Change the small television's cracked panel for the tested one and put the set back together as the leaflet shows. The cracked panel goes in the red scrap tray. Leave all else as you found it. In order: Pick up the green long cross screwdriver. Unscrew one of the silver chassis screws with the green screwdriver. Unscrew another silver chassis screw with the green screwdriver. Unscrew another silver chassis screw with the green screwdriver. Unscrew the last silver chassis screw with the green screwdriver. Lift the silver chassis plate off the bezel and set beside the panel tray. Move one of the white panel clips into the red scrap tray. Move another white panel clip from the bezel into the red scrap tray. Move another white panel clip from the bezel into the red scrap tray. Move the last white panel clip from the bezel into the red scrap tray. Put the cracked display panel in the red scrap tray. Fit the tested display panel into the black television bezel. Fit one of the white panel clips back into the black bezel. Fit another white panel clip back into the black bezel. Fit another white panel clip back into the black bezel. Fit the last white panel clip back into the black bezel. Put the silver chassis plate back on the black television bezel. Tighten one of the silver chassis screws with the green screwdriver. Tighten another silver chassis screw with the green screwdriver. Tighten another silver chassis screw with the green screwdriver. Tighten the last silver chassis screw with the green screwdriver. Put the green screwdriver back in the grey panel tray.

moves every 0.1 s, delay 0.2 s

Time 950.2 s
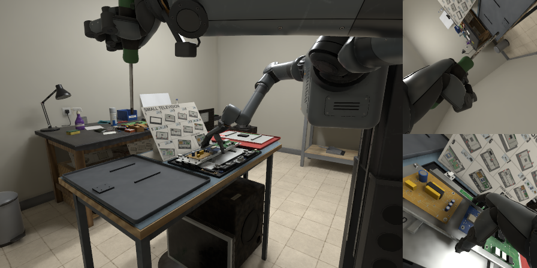C512 R513579522505600498422505562096t517489622i530611619m506610624r482612618e595481550 L450476349402513488511488401000t523464594i525456566m506462565r487462560e581480305

R501499500i502480505r498497501
Ri502480505r498497501
Ri502480505r498497501
R500498499i502480505r498497501
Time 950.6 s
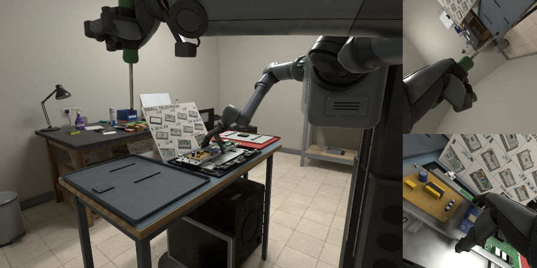C512 R513579522505600498422505562096t517489622i530611619m506610624r482612618e595481550 L450476349402513488511488401000t523464594i525456566m506462565r487462560e581480305

Ri502480505r498497501
Rt500531502i502480505r498497501
R500498500i502480505r498497501
Ri502480505r498497501
Ri502480505r498497501
Ri502480505r498497501
Ri502480505r498497501
R500498499i502480505r498497501
Ri502480505m500484502r498497501
Ri502480505r498497501
Ri502480505r498496501
Rt501531502i502480505r498496501
Ri502480505r498497501
Ri503480505r498497501
Ri503480505r498497501
R501499499500500501500i503480505r498497501
R501499500i503480505r498497501
R501499500i503480505r498497501
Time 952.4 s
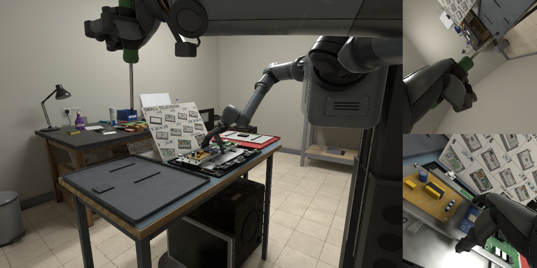C512 R513579522505600498422505562096t517490622i530611619m506610624r481612618e595482550 L450476349402513488511488401000t523465594i525456566m506462565r487462560e581480305

R501500500500500500500i503480505r498496501
Rt502531502i503480505r498496501
Ri503480505r498496501
R501498499500500500500i503480505r498497501
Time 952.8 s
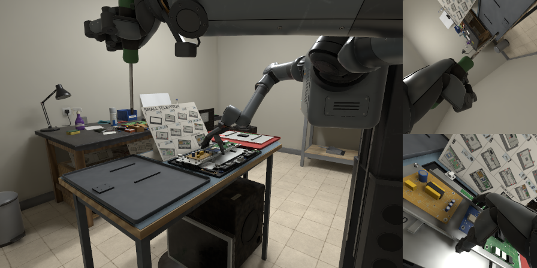C512 R513580522504600497422505562096t516490622i530611619m506610624r481612618e595482550 L450476349402513488511488401000t523465594i525456566m506462565r487462560e581480305

Ri503480505r498497501
R500499499i503480505r498497501
Ri503480505r498497501
Ri503480505r497497501
R501500499t501534503i498475508m500477500r500496501 Lm500497500
Rt501537503i498475508 Lm500494502
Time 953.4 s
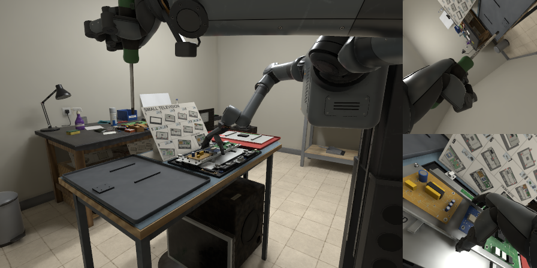C512 R513580522504600496422505562096t517493623i529609620m506608625r482611618e595482550 L450476349402513488511488401000t524465594i525455567m506463565r487462560e581480305

Lm500494503
R502503499t501528504i499483505m500486501r500500501 Lm500494503
R502502499t501509501i500495501m500497500r500501500 Lm500496500
Rt501502500i500500499m500502499r500502499 Lm500500499
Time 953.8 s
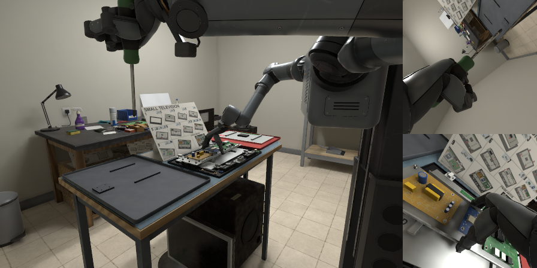C512 R513579522503600496422505562096t516491623i529609622m506606625r482609619e595482550 L450476349402513488511488401000t523464594i525455566m506459566r487462560e581480305

R502501499t501500500i500501499m500502499r500502498
Rt500499500i500502499m500502499r500503498
Rt500499500i500502499m500502499r500503498 Lm500506497
Rt500494498i501505496m500506496r499507496 Lm500506497
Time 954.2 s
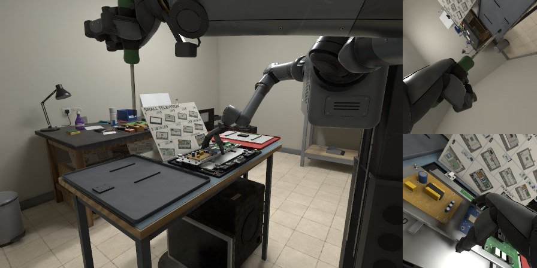C512 R513580522504600496422505562096t516490622i530611621m506609624r482611618e595482550 L450476349402513488511488401000t523464594i525456566m506457566r487462560e581480305

Rt500486493i501511491m500509493r499512492 Lm500506497
R500500500t500482492i502515488m500513490r498515489 Lm500505496
Rt500487494i501511492m500510493 Lm500501495
Ri500504498m500504498r499505496 Lm500498496
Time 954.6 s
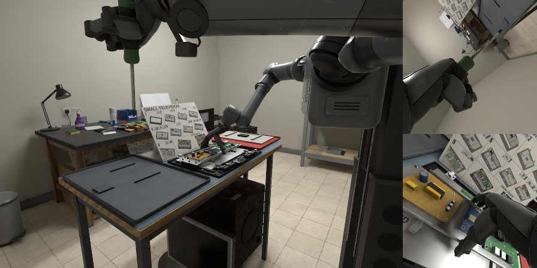C512 R513579522504600497422505562096t516481619i530618615m506616619r481620612e595482550 L450476348402513488511488401000t523464594i525456566m506463565r487462560e581480305

Ri500498502r500500501
Ri499496504r500497503 Lm500495501
Ri499495504r500496504 Lm500494503
Rr500496504 Lm500494503
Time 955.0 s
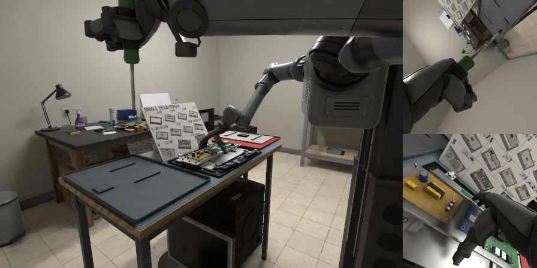C512 R513580522504600497422505562096t516474616i531625611m506623615r480628607e595482550 L450476348402513488511488401000t523464594i525455566m506463565r487462560e581480305

R500499500i500498501r500496503 Lm500494501
R500497500 Lm500500498
R500493501 Lm500502497
R500489501
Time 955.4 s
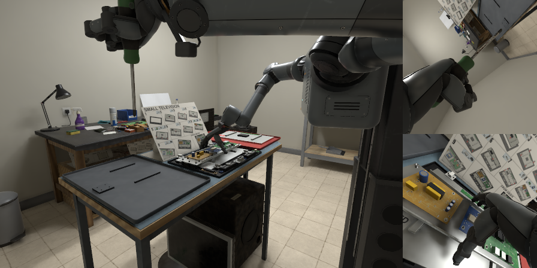C512 R513579522504600497422505562096t516474616i531621614m506622615r480623611e595482550 L450476348402513488511488401000t523464594i525455567m506456567r487462560e581480305

R500487500 Lm500503498
R500487500 Lm500504497
R500487500 Lm500505496
R500486501 Lm500505496
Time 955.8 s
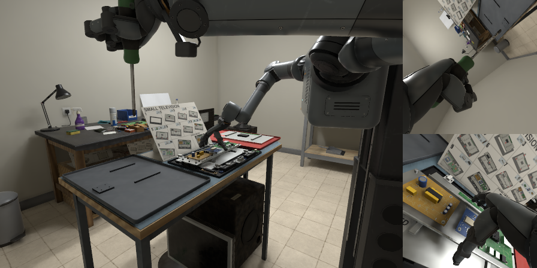C512 R513575522504600497422505562096t516474616i531621614m506622615r480622611e596480551 L450476348402513488511488401000t523464594i525456566m506458566r487462560e581480305

R501486502 Lm500503495
R505484503 Lm500501494
R508480505e514485501
R512476507e519482501
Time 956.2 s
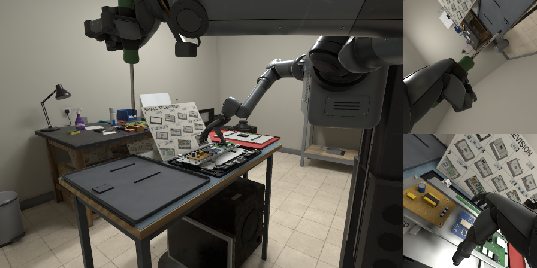C512 R513569522504600497422505562096t516474616i531621614m506622615r480622611e599477551 L450476348402513488511488401000t523464594i525456566m506463565r487462560e581480305

R515475510 Lm500496500
R517476515500499500500 Lm500495501
R518479520500497500500 Lm500494503
R518484527500494501500 Lm500494501
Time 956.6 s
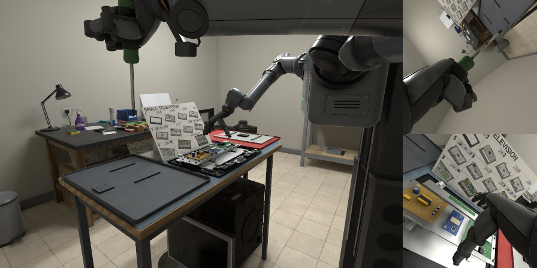C512 R519558526504600497422505562096t516474616i531621614m506622615r480622611e607470551 L450476348402513488511488401000t523464594i525455566m506462565r487462560e581479305

R518489533500491501500 Lm500496499
R519492537500489501500 Lm500501498
R519493539500489501500
R519493539500490501500 Lm500505498
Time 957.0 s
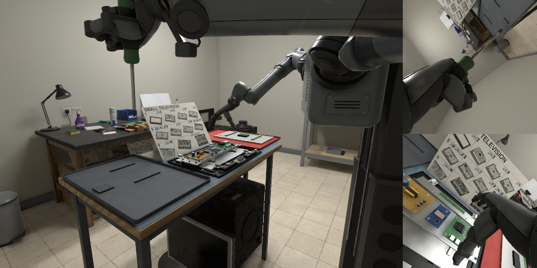C512 R527552539503600497415503553096t517474616i531621614m506622615r480622611e623464549 L450476348402513488511488401000t523464594i525455567m506455566r487462560e581479305

R520492539501490501500 Lm500506497
R520492539501489501500 Lm500506497
R520493539500489501500e518497490 Lm500505496
R519493538500490501500e514499492 Lm500502495
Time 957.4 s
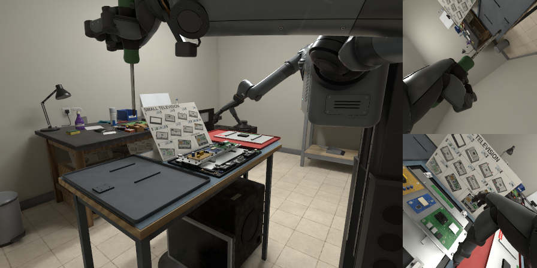C512 R535549556501600498408502539096t517474616i531621614m506622615r480622611e637460545 L450476348402513488511488401000t523464594i525456566m506461566r487462560e581479305

R518493537501490501500e509499495 Lm500498495
R517492535501490500500
R515492530501491500500
R511494523500493500500 Lm500495501
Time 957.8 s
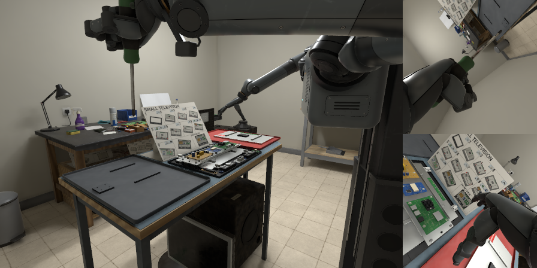C512 R543546573499600499403500524096t516474616i531621614m506622615r480622611e643459541 L450475348402513488511488401000t523464594i525456566m506463565r487462560e581480305

R507496516500495500500 Lm500494502
R504498508500497500500 Lm500494503
R502499502 Lm500494501
Lm500499499
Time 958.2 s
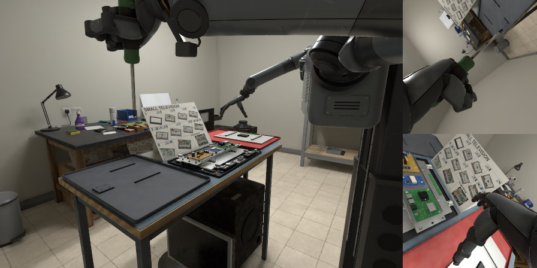C512 R547543582499600499401499514096t516474616i531621614m506622615r480622611e643459541 L450476349402513488511488401000t523464594i525455567m506459567r487462560e581480305

Lm500502497
B500500499
Lm500504498 B500500491
Lm500505497 B500500476
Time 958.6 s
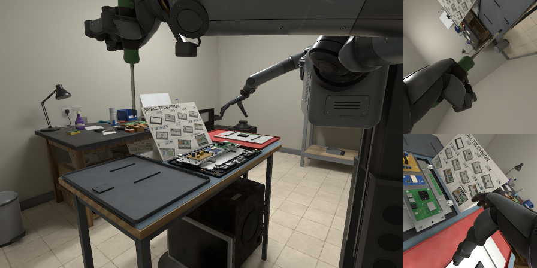C512 R548543582499600499401499514096t517474616i531621614m506622615r480622611e643459541 L450476348402513488511488401000t523464594i525456567m506457566r487462560e581480305

R501500501 L500499501m500506496 B500500459
R502501502 L500499503 B500500445
R502501502 Lm500502494 B500500436
Lm500498495 B500500431
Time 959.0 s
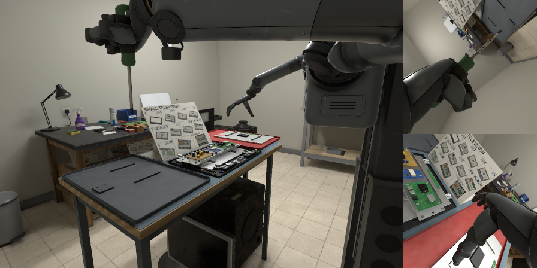C512 R561543587499600499402499522096t517474616i531621614m506622615r480622611e651459539 L444476362401513496502488401000t523464594i525456566m506462565r487462560e573480308

R501500500 B500500429
L500500500 B500500431
Lm500495500 B500500437
Lm500494502 B500500447
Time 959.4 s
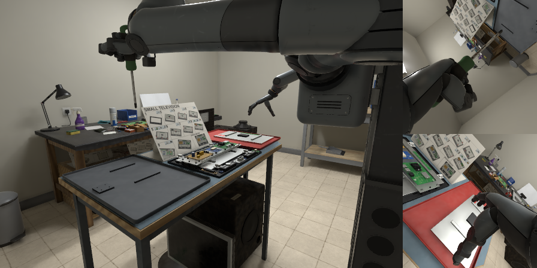C512 R598543594499600499409499542096t517474616i531621614m506622615r480622611e674459529 L436476399402513517482488402000t523464594i525456566m506463565r487462560e551479318

L500500499m500494503 B500500460
R499499499 L500500498m500495500 B500500474
R498499499 L500500497m500499498
R497499499 L499500497m500502497
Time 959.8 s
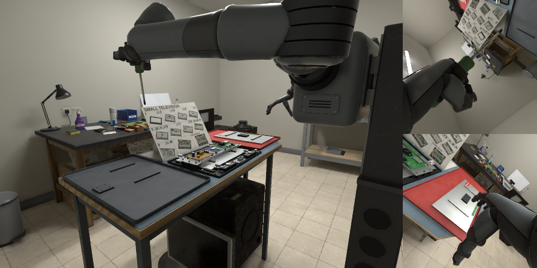C512 R624543595499600499417499555096t517474616i531621614m506622615r480622611e691459517 L435476426406513531467488406000t523464594i525455567m506457567r487462560e535479330

L499500498
Lm500506497
Lm500506497
Lm500506497
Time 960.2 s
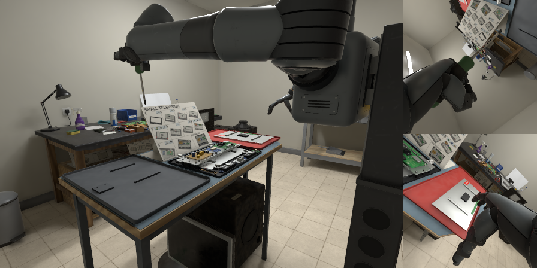C512 R624543594499600500417499556096t517474616i531621614m506622615r480622611e693459516 L435476427406513532467488407000t523464594i525456566m506457566r487462560e534479331

Lm500504495
Lm500500495
Lm500497496
hold
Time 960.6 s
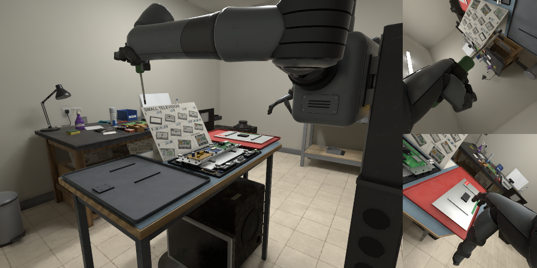C512 R624543594499600500417499556096t517474616i531621614m506622615r480622611e692459516 L435475427406513532467488407000t523464594i525456566m506464565r487462560e534479331

Lm500496500
L502502502499497499500m500495501
L504505505498494499500m500494501
L505506507497491499500m500495500r500501499
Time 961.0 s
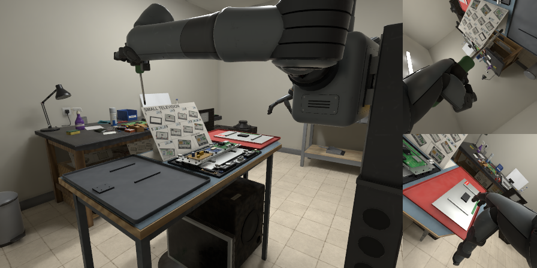C512 R624543594499600500417499556096t517474616i531621614m506622615r480622611e692459516 L435476427406514531467488406000t523464594i525455567m506462566r487462560e534479331

L506507508496490499500m500497498
L505507506496491499500m500500496
L504505504497493499500
L503504504498495498500m500504498
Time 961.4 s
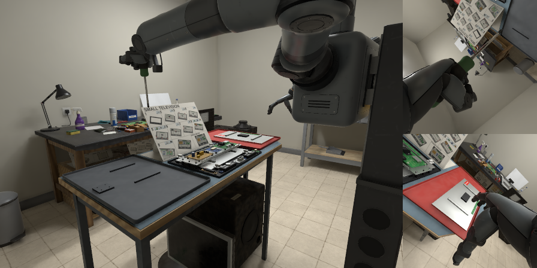C512 R624543594499600500417499556096t517474616i531621614m506622615r480622611e692459516 L437479429403516518480483404000t523464594i525455567m506456566r487463559e535466332

L502503501499495499500m500506497r500499501
L502503502499495499500m500506497
L505505508498496499500m500506496e506458527
L507507511497496499500m500503495e505459532
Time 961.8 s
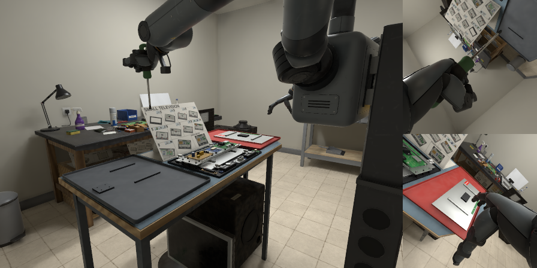C512 R624543594499600500417499556096t517474616i531621614m506622615r480622611e692459516 L438480430402517509488481402000t523464594i525456566m506460566r487463559e537448337

L507507512497494499500m500499495r500500499e502471526
L505508509497492499500e497486517
L503511505496489498500e494490516
L504512506496488498500m500495501e491489519
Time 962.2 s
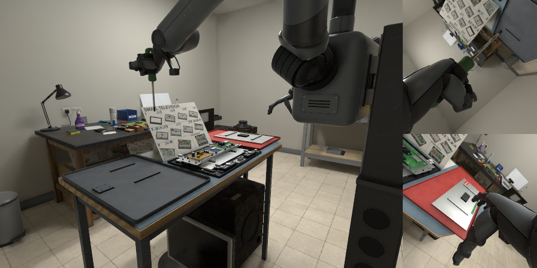C512 R624543595499600500417499556096t517474616i531621614m506622615r480622611e692459516 L440483434402519500495478403000t523464594i525456566m506463565r487462560e539432349

L506512507495487498500m500494502e489490521
L507511509495487498500m500494503e487491522
L508511511495488498500m500494501r500501500e485493523
L509511511496488499500m500499499e482497522
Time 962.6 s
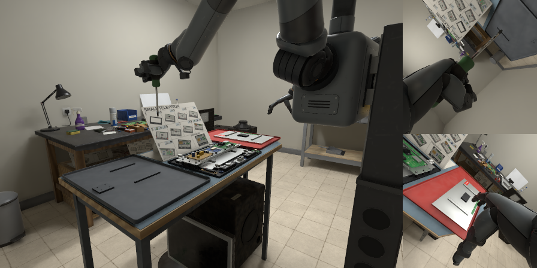C512 R624543594499600500417499556096t517474616i531621614m506622615r480622611e692459516 L442488436404521481512471405000t523464594i525455567m506459567r487462559e535427357

L507512510496487499500m500502497r500502501e478502520
L506512509496487498500e476505520
L507511508497488498500m500504498r500499500e479506520
L509510507499488499500m500505496r500498499e482505521
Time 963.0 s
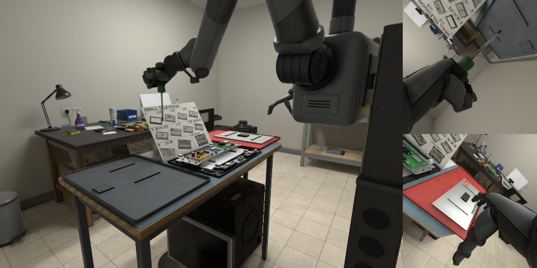C512 R624543594499600500417499556096t517474616i531621614m506622615r480622611e692459516 L446493440410521462529464412000t523464594i525456567m506457566r487463560e527426367

L511510507500487500500m500505496e485503524
L512510506500487500500m500504495e487502527
L512511506501487500500m500503494e488504526
L511511506501487500500m500499494r500501500e485509523
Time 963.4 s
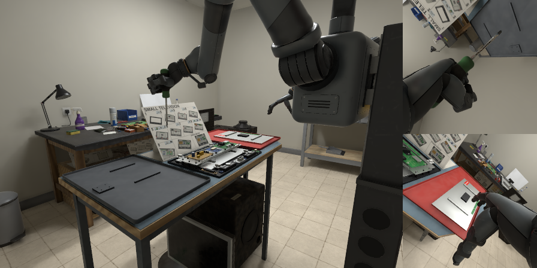C512 R624543594499600500417499556096t517474616i531621614m506622615r480622611e692459516 L451498442420521444546462420000t523464594i525456566m506462566r487462559e519428377

L511512506500487500500e481516521
L511512507500487500500e479520519
L511512506500487500500m500496500e479524517
L511512506500487500500m500495501e478528515
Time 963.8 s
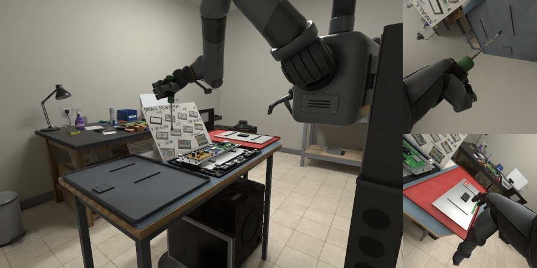C512 R624543594499600500417499556096t517474616i531621614m506622615r480622611e692459516 L456504445432521429561462430000t523464594i525456566m506463565r487462559e512432387

L513512507500487500500m500494502e477533513
L512510505501489500500m500495501e480534510
L506506502500494500500m500497498e489521504
L501501500500498500500m500501498r500499499e497507501
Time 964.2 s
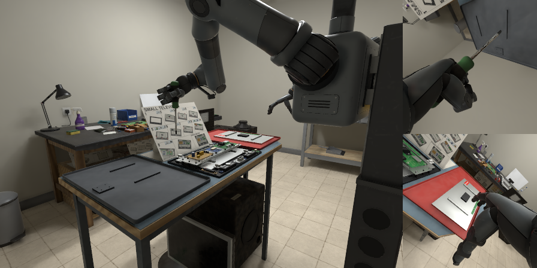C512 R624543594499600500417499556096t517474616i531621614m506622615r480622611e692459516 L462509447447521417574462444000t523464594i525455567m506458567r487463560e502444394

L501499500
Lm500506497
Lm500506497
Lm500506497r500501500
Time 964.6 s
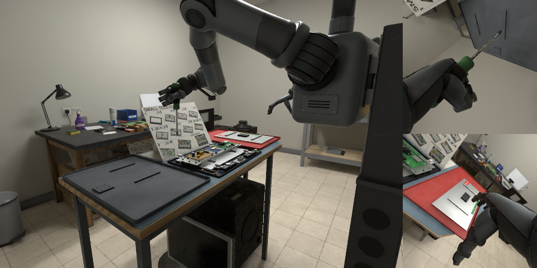C512 R624543594499600500417499556096t517474616i531621614m506622615r480622611e692459516 L463510447451521416576462446000t523464594i525456566m506457566r487462559e500449395

L501501500500499499500m500505495
Lm500501495
Lm500498496r500501501
hold
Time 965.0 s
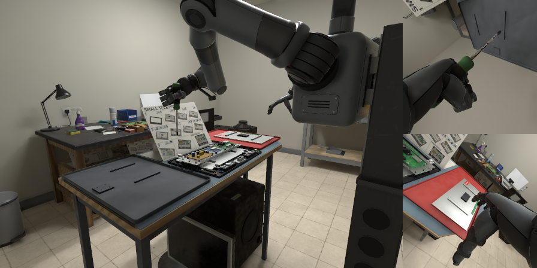C512 R624543594499600500417499556096t517474616i531621614m506622615r480622611e692459516 L463510447451521415576462447000t523464594i525456566m506464565r487463559e500449395

Lm500495500r500499500
Lm500494501
Lm500494502r500498499
L498500499501505500500m500495500r500499498
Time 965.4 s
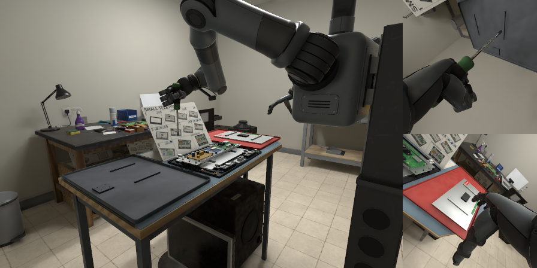C512 R624543594499600500417499556096t517474616i531621614m506622615r480622611e692459516 L464510447451521415576462447000t523464594i525455567m506462566r487463560e500449395

L495499499501513500500m500497498e502494484
L494499499500517500500m500501498e504491479
L494500499500518500500e505492477
L494500499501518500500m500504498r500501501e505494475
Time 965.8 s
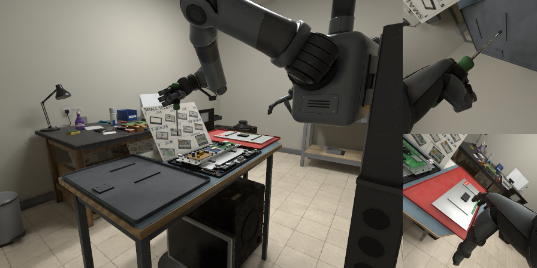C512 R624543594499600500417499556096t517474616i531621614m506622615r480622611e692459516 L462510448441521422569462438000t523464594i525455567m506456566r487462559e500448392

L494500500501518500500m500506497e505496474
L494500501500518500500m500506497r500502502e504502472
L495500502500518500500m500506496
L496499502500518500500m500503495
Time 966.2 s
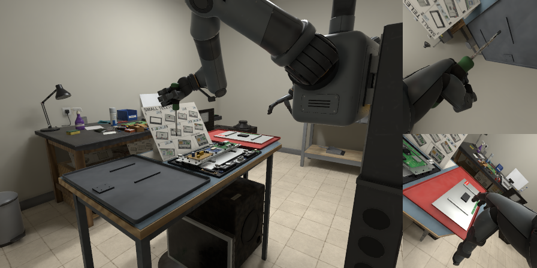C512 R624543594499600500417499556096t517474616i531621614m506622615r480622611e692458516 L458510448422521441549463421000t523464594i525456566m506460566r487462559e502445382

L496499501500518500500m500499495
L496500501501518500500
L498500502501518500500
L499500502500518500500m500495501r500499499
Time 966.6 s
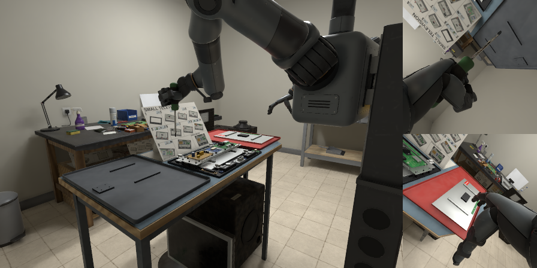C512 R624543594499600500417499556096t517474616i531621614m506622615r480622611e692459516 L456510450409521464526463411000t523464594i525456566m506463565r487464561e503450368

L499500502500518500500m500494502
L499499502500518500500m500494502
L499500502500518500500m500494501r500498498
L500500502500518500500m500498498
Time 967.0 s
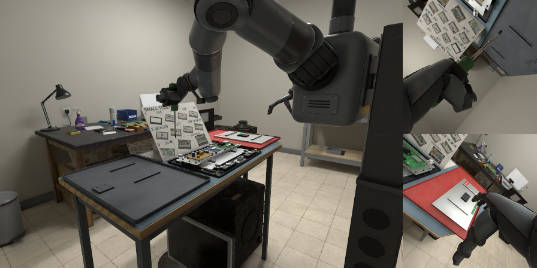C512 R624543594499600500417499556096t517474616i531621614m506622615r480622611e692459516 L455510452403521490502463407000t523464594i525455567m506459567r487463560e507459354

L501500501500518499500m500502498r500497497
L501500501500518499500
L501500501500518500500m500506497r500501500
L502501501500518500500m500506497r500503501
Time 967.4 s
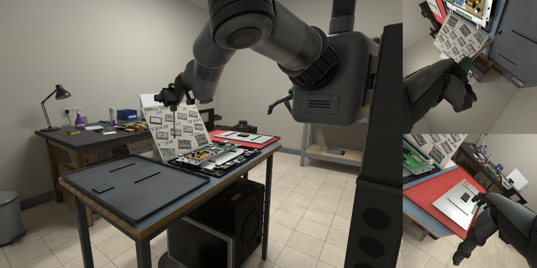C512 R624543594499600500417499556096t517474616i531621614m506622615r480622611e692459516 L455510454404522517476463410000t523464594i525455566m506457566r487461559e513469342

L504500501500518500500m500506497r500504502
L504500502501516500500m500505495
L504501503501513500500m500501495e504496498
L503504504500503499500m500498496r500499500e498505501
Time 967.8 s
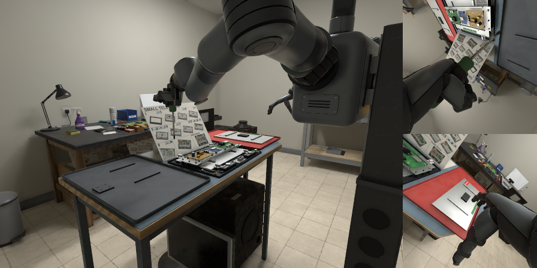C512 R624543594499600500417499556096t517474616i531621614m506622615r480622611e692459516 L456510456412521542453463420000t523464594i525456566m506463565r487464560e518473336

L502508506499491499500
L503509508499484500500m500496500r500498499
L504510508500482500500m500495501
L504509507500483500500m500494502r500499499e481498518
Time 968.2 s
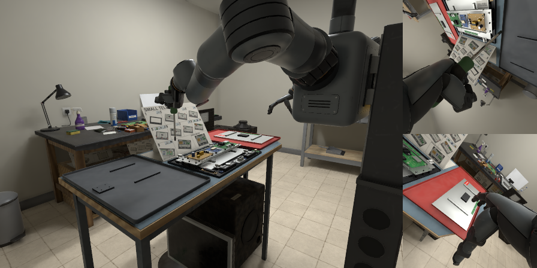C512 R624543594499600500417499556096t517474616i531621614m506622615r480622611e692458516 L458512458411521540455463419000t523464594i525455566m506463565r487464561e517475337

L505509507500485499500m500495501r500498498e480485523
L504508505500486499500m500496498e481474525
L501505501500488500500m500500498r500497497e486484519
L500504501500491500500e488503512
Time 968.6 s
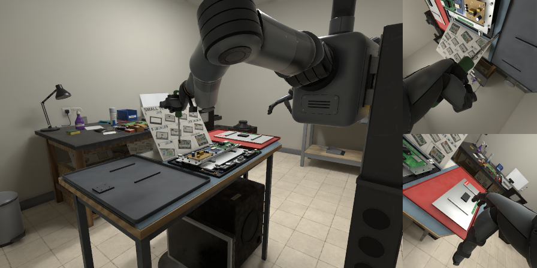C512 R624543594499600500417499556096t517474616i531621614m506622615r480622611e692459516 L459517460404522517476463410000t523464594i525455567m506457567r487462560e509475345

L502504503500493500500m500506497r500502501e488518509
L503504503500493500500m500506497r500504502
L504507504500489499500m500506497
L506509506500485500500m500505496r500503502
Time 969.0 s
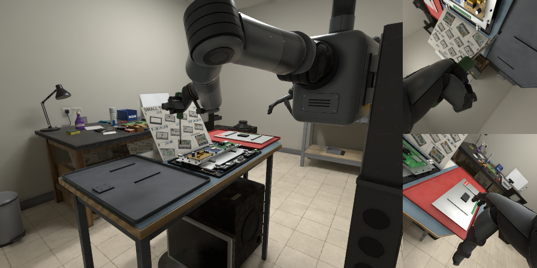C512 R624543594499600500417499556096t517474616i531621614m506622615r480622611e692458516 L459518460402521503489463408000t523464594i525456566m506459567r487462559e503475351

L507510508499483500500m500502495r500501501
L508511508499482500500m500499495r500498499
L509510507500482500500
L509510505500482500500m500495501
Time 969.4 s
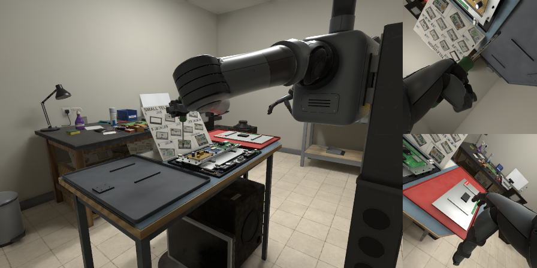C512 R624543594499600500417499556096t517474616i531621614m506622615r480622611e692458516 L462522462404521482510463408000t523464594i525456566m506463565r487465561e497496361

L510510505500482500500m500494502r500499499
L510510506500482500500m500494503r500499498
L511510507500482500500m500495501
L512510507500482500500m500498498r500499498e506525540
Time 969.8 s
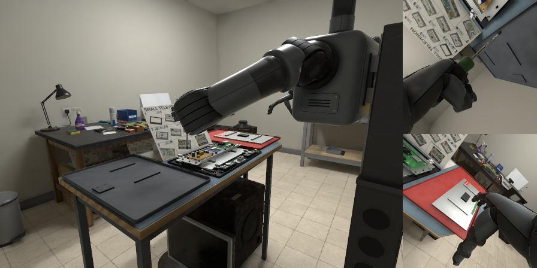C512 R624543594499600500417499556096t517474616i531621614m506622615r480622611e692458516 L467527463412521457534463414000t523464594i525455566m506459567r487463560e495511378

L513507512501486500500m500502497r500499497e525546539
L510505509501488500500e554569535
L507507500499488499500m500506497r500501500e554555527
L506508497498489500500m500506497e531526519
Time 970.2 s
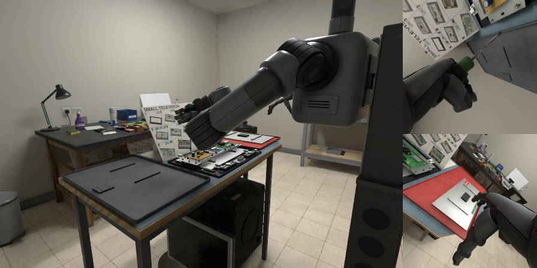C512 R624543594499600500417499556096t517474616i531621614m506622615r480622611e692459516 L472530467425522438553464423000t523464594i525456566m506457567r487462559e500526395

L503504500499494501500m500506497r500502501
L500502500m500504495r500501501
Lm500500495
Lm500498496
